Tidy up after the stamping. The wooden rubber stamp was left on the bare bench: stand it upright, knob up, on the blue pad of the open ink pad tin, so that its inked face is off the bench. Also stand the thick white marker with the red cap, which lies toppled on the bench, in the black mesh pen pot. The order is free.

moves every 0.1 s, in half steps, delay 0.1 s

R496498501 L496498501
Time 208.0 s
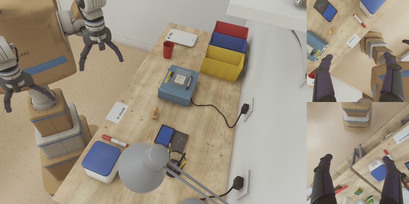C551 R399652366500600500592500540126t500426646i500574647e347575354 L464625395498600501408498460126t500575646i500426647e471555452

L499498503
L509498501497498499500
L527496502492492497500
L549498504487488494500e512510532
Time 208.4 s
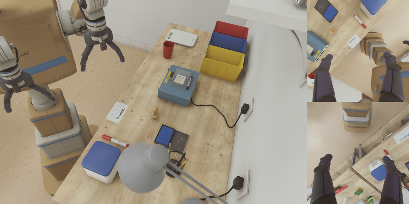C551 R399652366500600500592500540126t500426646i500574647e347575354 L467625395499600499409498458126t500575646i500426647e472556454

L568500508483484494500e517516543
L585506514478480494500e522522551
L599512521477476492500e526530561
L607522531477474490500e529540564
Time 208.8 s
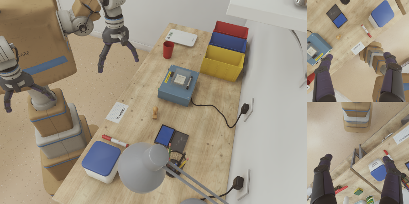C551 R399652366500600500592500540126t500426646i500574647e347575354 L485627398503599484416494446126t500575646i500426647e477561465

L608536539479474489500e532552565
L606550546481476490500e536562563
L596566548484478491500e535570557
L584584544488480492500e537580550
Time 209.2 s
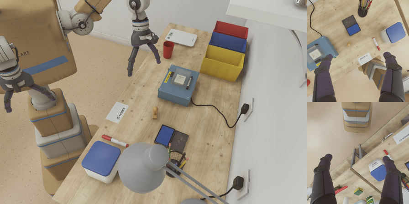C551 R399652366500600500592500540126t500426646i500574647e346575354 L509638407512595471426489433126t500575646i500426647e484574479

L567598538491484493500e536586537
L546606529495488493500e535586525
L528608517500494494500e535586512
L513608506502500493500e532582500
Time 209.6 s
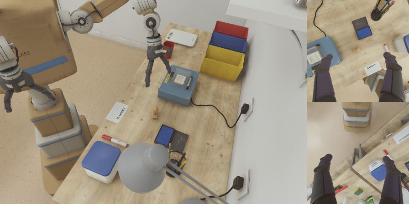C551 R399652366500600500592500540126t500426646i500574647e346575353 L521662413517593468432488428126t500575646i500426647e492593486

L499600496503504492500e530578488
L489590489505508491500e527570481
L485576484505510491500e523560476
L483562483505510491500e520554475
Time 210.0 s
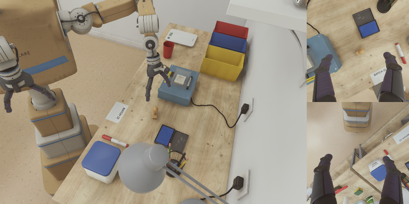C551 R399652366500600500592500540126t500426646i500574647e346575353 L520682410519593470428493431126t500575646i500426647e497608483

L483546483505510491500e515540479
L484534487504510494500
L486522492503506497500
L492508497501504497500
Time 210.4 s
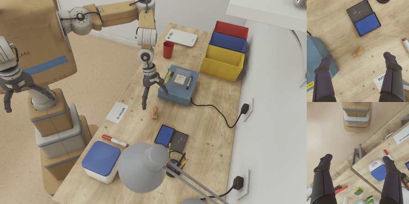C551 R399652366500600500592500540126t500426646i500574647e346575354 L518690407521593472423498436126t500575646i500426647e500614478

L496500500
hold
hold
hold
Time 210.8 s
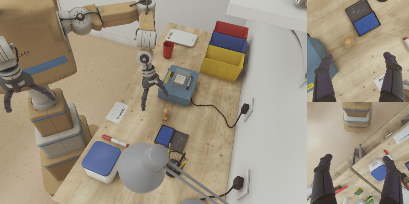C551 R399652366500600500592500540126t500426646i500574647e346575354 L517691407522593472423499437126t500575646i500426647e500614478

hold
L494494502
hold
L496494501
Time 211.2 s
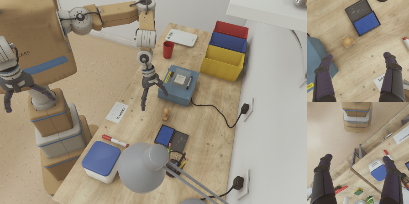C551 R399652366500600500592500540126t500426646i500574647e346575354 L517691407522593472423499437126t500575646i500426647e500614478

hold
hold
L520500503491502493500t500496500i500505500
L545502504482504486500t500488500i500512500
L556500506477506481500t500488500i500512500
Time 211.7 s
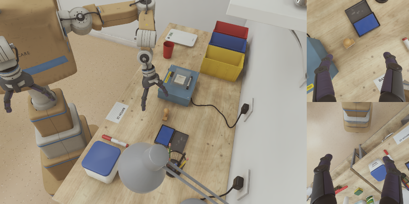C551 R399652366500600500592500540126t500426646i500574647e346575354 L521691407524591467422499438125t500572646i500430647e498611482

L552498507480506482500t500490500i500511500e482480531
L533498507487502488500t500493500i500511500e488492520
L512496502493500494500t500495500i500511500
Lt500495500i500511500
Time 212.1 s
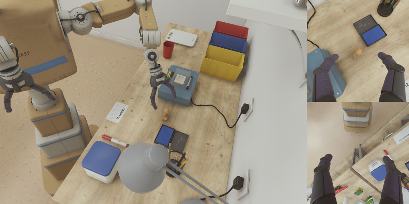C551 R399652366500600500592500540126t500426646i500574647e346575354 L530691408532584457420499440096t500558646i500445647e496608486

Lt500494500i500511500
Lt500493500i500511500
Lt500492500i500511500
Lt500492500i500505500
